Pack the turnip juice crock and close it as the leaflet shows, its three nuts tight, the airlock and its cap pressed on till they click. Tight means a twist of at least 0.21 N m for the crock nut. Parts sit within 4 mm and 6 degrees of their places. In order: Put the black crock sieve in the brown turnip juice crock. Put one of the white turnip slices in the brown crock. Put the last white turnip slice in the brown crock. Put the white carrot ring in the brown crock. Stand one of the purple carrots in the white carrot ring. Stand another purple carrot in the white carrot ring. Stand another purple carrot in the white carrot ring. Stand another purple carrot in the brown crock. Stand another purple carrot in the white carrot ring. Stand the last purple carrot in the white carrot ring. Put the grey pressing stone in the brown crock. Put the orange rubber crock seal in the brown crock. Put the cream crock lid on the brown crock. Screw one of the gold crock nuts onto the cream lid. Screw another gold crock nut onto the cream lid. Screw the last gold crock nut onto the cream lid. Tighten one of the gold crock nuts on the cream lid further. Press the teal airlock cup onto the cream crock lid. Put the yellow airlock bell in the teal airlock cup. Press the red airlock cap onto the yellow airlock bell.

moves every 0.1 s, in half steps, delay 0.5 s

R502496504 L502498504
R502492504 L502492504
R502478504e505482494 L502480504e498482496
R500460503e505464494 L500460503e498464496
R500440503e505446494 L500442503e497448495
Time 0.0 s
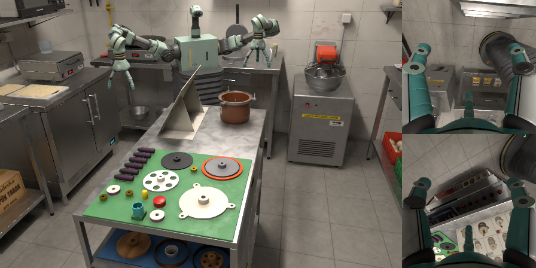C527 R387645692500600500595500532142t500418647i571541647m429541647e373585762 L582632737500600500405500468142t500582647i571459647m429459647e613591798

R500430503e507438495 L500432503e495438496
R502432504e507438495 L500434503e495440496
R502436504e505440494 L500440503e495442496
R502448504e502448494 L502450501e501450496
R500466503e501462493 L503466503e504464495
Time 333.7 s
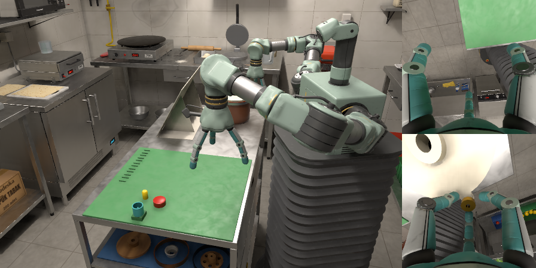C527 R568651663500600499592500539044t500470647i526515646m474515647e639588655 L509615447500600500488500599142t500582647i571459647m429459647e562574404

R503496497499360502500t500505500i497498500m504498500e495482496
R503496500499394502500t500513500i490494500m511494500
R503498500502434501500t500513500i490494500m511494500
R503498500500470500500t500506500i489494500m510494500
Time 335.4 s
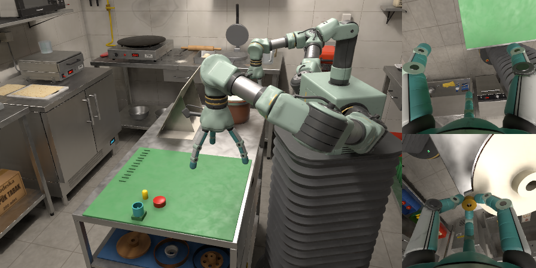C527 R569651662500600499465501594023t500481647i518510646m484510646e638581653 L509615447500600500488500599142t500582647i571459647m429459647e562574404

R500496500500638500500
R500496500500638500500e498528509
R500496500500638500500
R503496500501638498500i485489492m516489491
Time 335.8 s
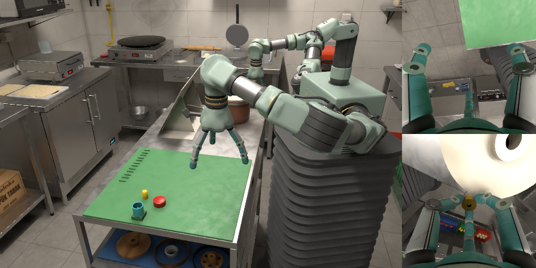C527 R569651662500600499537501593023t500481647i518510646m484510646e639584654 L509615447500600500488500599142t500582647i571459647m429459647e562574404

R503496500501638498500e496524507
R503496500501638498500
R503496500500638500500e495534509
R503496500500638500500
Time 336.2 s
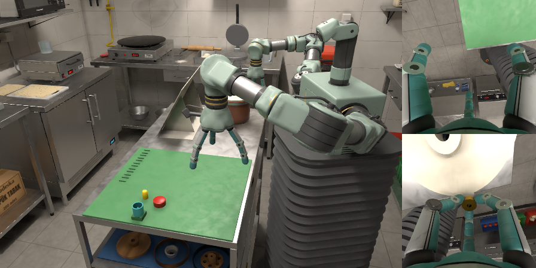C527 R568651662500600499591501540023t500481647i517510646m484510647e639588655 L509615447500600500488500599142t500582647i571459647m429459647e562574404

R503496500500638500500
R503494500498638499500e494530508
R503494500498638499500
R503494500498638499500
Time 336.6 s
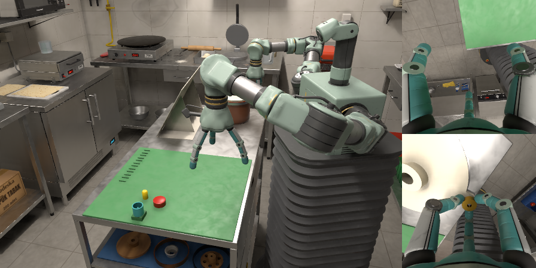C527 R568651662500600500593500464023t500481647i517510646m484510647e639592656 L509615447500600500488500599142t500582647i571459647m429459647e562574404

R503494500501636498500e491534508
R503494500501636498500
R504494498501636498500
R504496498500638500500
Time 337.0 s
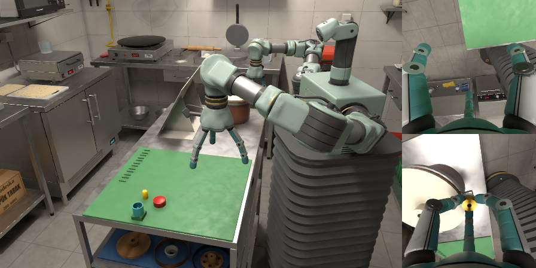C527 R568651662500600500541500409023t500481647i518510646m484510647e639596657 L509615447500600500488500599142t500582647i571459647m429459647e562574404

R504496498500638500500e491532505
R504496498500638500500
R503496497500638500500
R503496497498638499500t500513494i483489490m516489490e485534506 Le499500502
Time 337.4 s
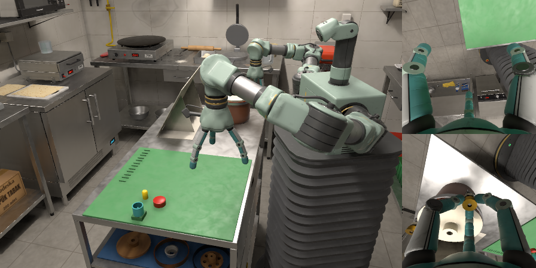C527 R568651663500600499466499406023t500482647i518510647m484510647e638602658 L509615447500600500488500599142t500582647i571459647m429459647e562574404

R501496498498614499500
R501494498500572500500
hold
hold
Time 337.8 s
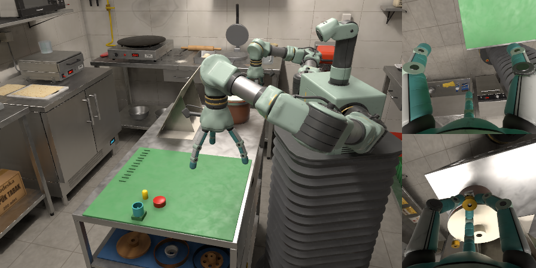C527 R569651663500600500410500457023t500482647i518510647m484510647e637607659 L509615447500600500488500599142t500582647i571459647m429459647e562574404

R501494498500502500500
hold
hold
R503494500500494500500t500511496i487493494m511492494
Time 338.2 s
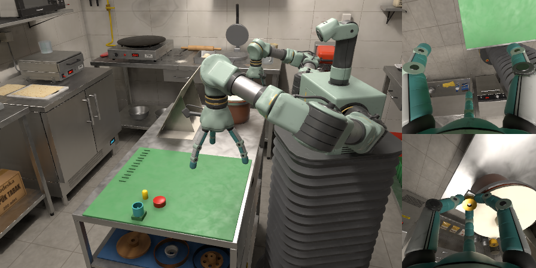C527 R569651662500600499403500522023t500481647i518510646m485510646e636612659 L509615447500600500488500599142t500582647i571459647m429459647e562574404

R503494500502482501500t500504499i495497498m504497498
R501494498502444501500t500499500i501500500m499500500
R503494497502404501500t500498500i502501500m498502500e504476498
R504496498502372501500t500497499i503501500m498502500
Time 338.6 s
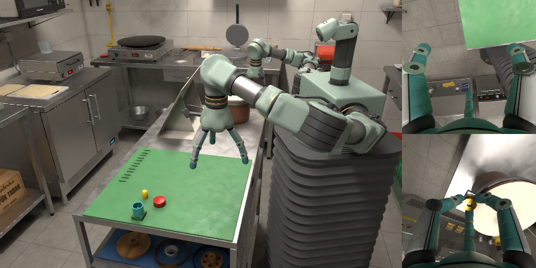C527 R569651662500600499404500527023t500481647i518509646m484510646e636612659 L509615447500600500488500599142t500582647i571459647m429459647e562574404

R504498498500360500500t500497499i504502500m497503500
R504498498500356500500t500492500i508505500m492504500e505466497
R503498497500354500500t500493500i505504500
R503496497500354500500i502502500
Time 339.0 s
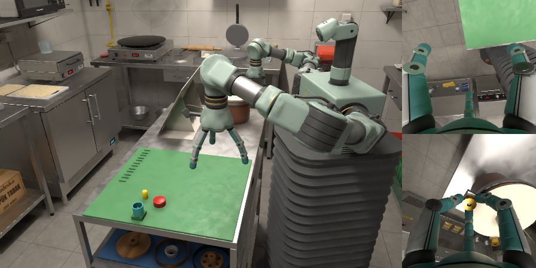C527 R568651663500600500401500517025t500479648i519510647m483510647e636611659 L509615447500600500488500599142t500582647i571459647m429459647e562574404

R503496497502354501500e504468495
R504496498502356501500
R504496498502354501500
R504498498500354500500e498470496
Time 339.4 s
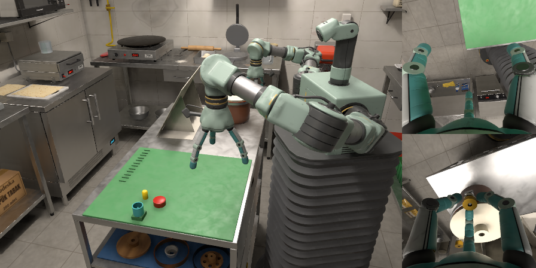C527 R569651663500600500416500445035t500474647i524513647m480513647e638605659 L509615447500600500488500599142t500582647i571459647m429459647e562574404

R503498497500354500500
R501498498500356500500
R503498500500356500500e499468494
R504496498500354500500
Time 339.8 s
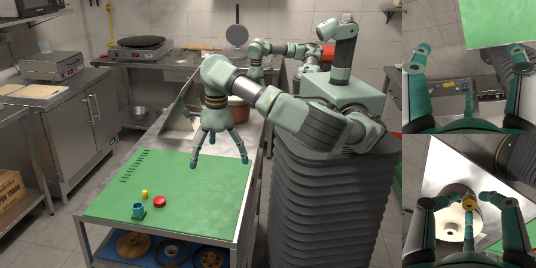C527 R568651662500600500483500401044t500470647i526515647m474515647e639600658 L509615447500600500488500599142t500582647i571459647m429459647e562574404

R504496498500354500500e498478496
R501496498502354501500
R501496498502354501500
R503496497500354500500e497474495
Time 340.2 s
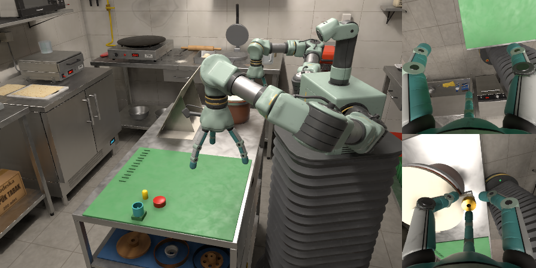C527 R569651662500600500561500421044t500470647i526515647m474515647e639594657 L509615447500600500488500599142t500582647i571459647m429459647e562574404

R504496498500354500500
R504496498500354500500
R503496500500356500500e494478495
R501496498500356500500
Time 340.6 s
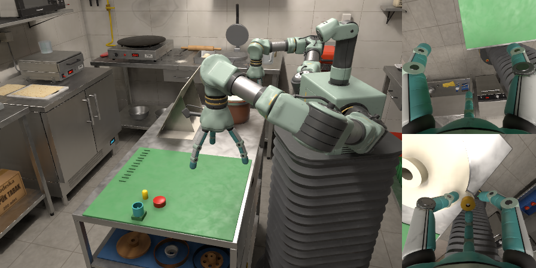C527 R569651662500600500600500491044t500470647i526515647m474515647e639590656 L509615447500600500488500599142t500582647i571459647m429459647e562574404

R501498498500354500500
R501498498500354500500e493480496
R503498497500360500500t500505500i496498500m504498500
R501498498500394500500t500513500i489494500m511494500
